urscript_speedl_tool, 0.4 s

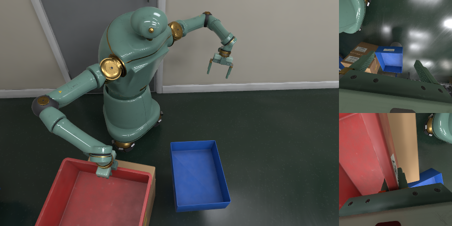R -219 939 416, -1 99 11, 16 -11 98, 14. L 352 862 1040, -14 93 -33, 98 8 -21, 110. Camera 1582, 4 77 64, 100 -6 0

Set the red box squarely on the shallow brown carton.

speedl(in_tool([-0.004, 0.048, 0.094, 0.28, 0.01, 0.02]), a=5) # right
rq_move(255) # right
speedl(in_tool([-0.001, 0.000, 0.000, 0.00, 0.00, 0.00]), a=5) # left
rq_move(0) # left
